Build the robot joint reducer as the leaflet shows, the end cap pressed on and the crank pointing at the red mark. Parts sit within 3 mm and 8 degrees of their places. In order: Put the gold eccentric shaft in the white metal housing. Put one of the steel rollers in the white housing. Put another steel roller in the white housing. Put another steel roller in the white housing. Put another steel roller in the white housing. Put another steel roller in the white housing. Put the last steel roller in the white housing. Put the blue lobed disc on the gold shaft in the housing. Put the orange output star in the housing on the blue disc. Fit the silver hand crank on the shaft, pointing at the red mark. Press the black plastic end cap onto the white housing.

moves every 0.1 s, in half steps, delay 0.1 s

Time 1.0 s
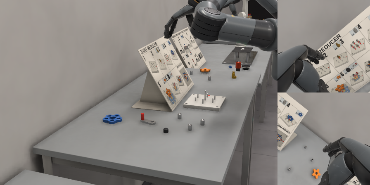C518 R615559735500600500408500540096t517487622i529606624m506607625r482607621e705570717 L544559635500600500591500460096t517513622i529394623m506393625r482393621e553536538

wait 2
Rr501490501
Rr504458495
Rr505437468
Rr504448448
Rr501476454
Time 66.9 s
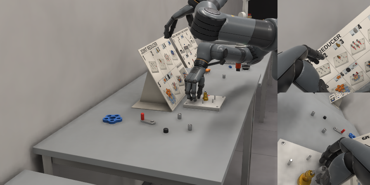C518 R561629632500600495433496426025t516526623i525567624m506568624r487541563e645599708 L544559635500600500592500460096t517513622i529394623m506393625r482393621e553536538

R494468485501500502500t500496500i500504500m500504500 L494472466500490500500
R484466470 L491472445500484500500
R474470448 L488474424500480500500
R465476432502500499500 L484476410500478500500
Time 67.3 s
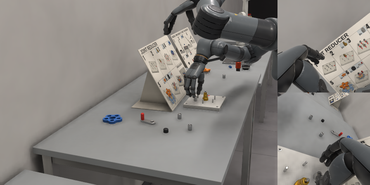C518 R560623629499600495433496426032t516523623i526571624m506571624r487540566e641597707 L543554628500600500595500467096t517513622i529394623m506393625r482393621e555534533

R459482422 L480480398500476500500
R455488415502500499500 L479482394500474500500
R457494416 L481486393497474499500e563482419
R460500419503500501500 L483488392497474499500
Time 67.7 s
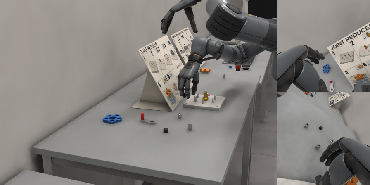C518 R551619613500600497433498426033t516522623i526571624m506572625r487540566e625596696 L539549607500600501599500485096t517513622i529394623m506393625r482393621e564532516

R466506430 L482488395500472500500
R470512441 L481492393500472500500
R476520456 L481494393497474499500
R483524468501500502500 L481494393497474499500
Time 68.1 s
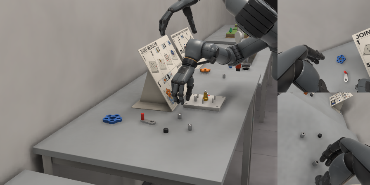C518 R543620597501600499433499426033t516522623i526571624m506572625r487540566e614594684 L535547583500600501600500505096t517513622i529394623m506393625r482393621e582528500

R491522484 L481494393500474500500
R497516495 L481496393500474500500
R499510498 L481496393498474501500e580488483
L480498391498472501500
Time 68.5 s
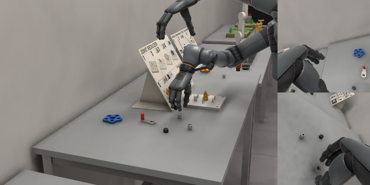C518 R541624593500600499433500426033t516522623i526571624m506572625r487540566e613595680 L531546560500600500597500524096t517513622i529394623m506393625r482393621e604523492

L479500394500474500500
L479500394500474500500
L481502393498474501500
L481502393498474501500
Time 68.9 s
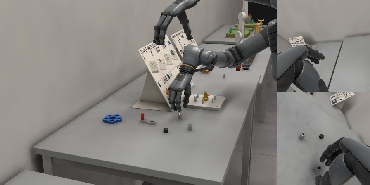C518 R541625593500600499433499426033t516522623i526571624m506572625r487540566e613595680 L526546536500600501590500543096t517513622i529394623m506393625r482393621e618521490

L481502393498472501500
L480504391498472501500e514498501
L479508394498474501500
L479508394500474500500
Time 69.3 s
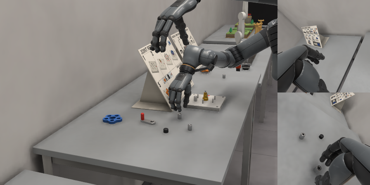C518 R541625593500600499433499426033t516522623i526571624m506572625r487540566e613595680 L522547512500600500579500561096t517513622i529394623m506393625r482393621e624519491

L481510393500474500500
L481512397498474501500
L483512408498476501500
L484514421498480501500
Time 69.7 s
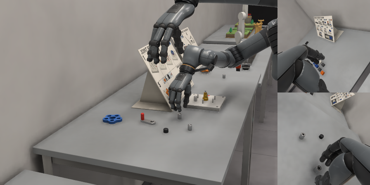C518 R541625593500600499433499426033t516522623i526571624m506572625r487540566e613595680 L518549488500600500566500575096t517513622i529394623m506393625r482393621e623519491

L487516435498484501500
L491518450498488501500
L493516469498490501500
L496514486
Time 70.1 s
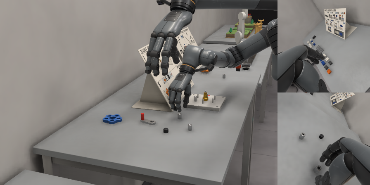C518 R540625593500600499433499426033t516522623i526571624m506572625r487540566e613595680 L515552473500600500556500583096t517513622i529394623m506393625r482393621e620518491

L500508496
hold
L501500502500498500500
hold
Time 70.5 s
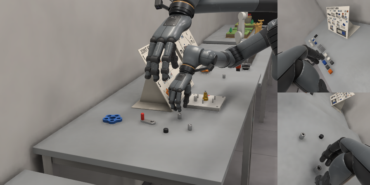C518 R540625593500600499433499426033t516522623i526571624m506572625r487540566e613595680 L515554471500600499554501584096t517513622i529394623m506393625r482393621e620518491

L498500501500500500500
hold
R497508495 L500498500
R492518491t500503500i500498500m500497500
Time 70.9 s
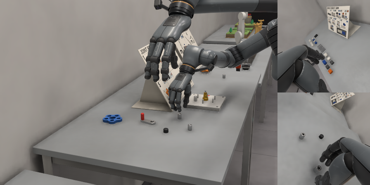C518 R540625593500600499433499426033t516522623i526571624m506572625r487540566e613595680 L515554471500600500553501585096t517513622i529394623m506393625r482393621e619518491

R490526492t500505500i500496500m500495500
R491528493t500505500m500495500
R497526495t500504500i500496500m500495500
R501520497t500503500i500496500m500495500
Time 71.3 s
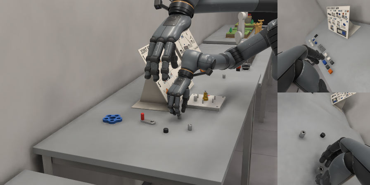C518 R539630591500600499433500426025t516526623i525568624m506567625r487540566e612596677 L515554471500600500553501585096t517513622i529394623m506393625r482393621e619518491

R500510500t500503500i500496500m500495500
Rt500503500i500496500m500495500
Rt500504500i500496500m500495500
R501500502t500504500i500496500m500495500
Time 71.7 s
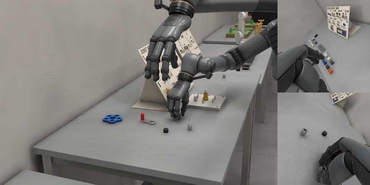C518 R539633591500600499433499426016t517530623i525564624m506562625r487540566e613597677 L515554471500600500553501585096t517513622i529394623m506393625r482393621e619518491

Rt500504500i500496500m500495500
Rt500502500i500496500m500499500
Rt500501500i500499500m500499499
Rt501506498i500498499m500497498
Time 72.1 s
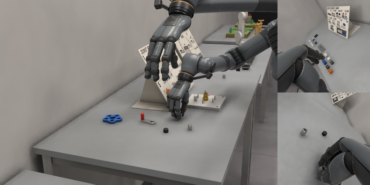C518 R539633591500600499433499426010t517532624i525559625m506558625r487540566e613597677 L515554471500600500553501585096t517513622i529394623m506393625r482393621e619518491

R500498500t501510497i500497499m500495498r500500497
R501488502499502498500
R507476508i500496498m500495498r500500497
R519470521500504500500i500495498r500500497
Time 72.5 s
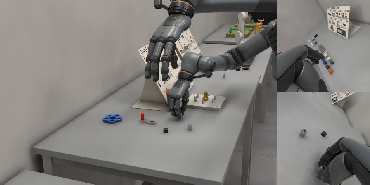C518 R539631591501600499432499426008t517534623i525560625m506557625r487540564e613597677 L515554471500600500553500585096t517513622i529394623m506393625r482393621e619518491

R533468536498506501500r500500497
R548470553498508501500m500495498r500500497
R557470566498508501500t501510497i500495499m500494498r500500497
R565474575497508499500t501511496i500494498m500494497
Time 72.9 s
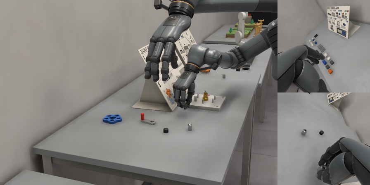C518 R547624600499600497429498430008t517534623i525559624m506557625r487540560e618598685 L515554471500600500553500585096t517513622i529394623m506393625r482393621e619518491

R568478576497510499500t501512496r500501498
R562484570497508499500m500494497r500501498
R554492561499508498500
R546500550499506498500r500501499
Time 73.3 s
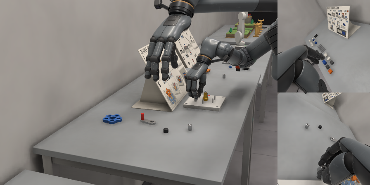C518 R561620616499600495424496435007t517534623i525559624m506556624r487541557e633601699 L515554472500600500553500585096t517513622i529394623m506393625r482393621e619518491

R535504540499504498500
R522508526
R513510513500502500500t500508498i500496499m500496498r500501499
R506508506
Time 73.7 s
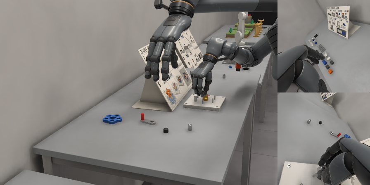C518 R567621623499600494422495437007t517534623i525559624m506556624r487542557e643601705 L515554472500600500553500585096t517513622i529394623m506393625r482393621e619518491

hold
hold
hold
R500508500501500497500
R501514502
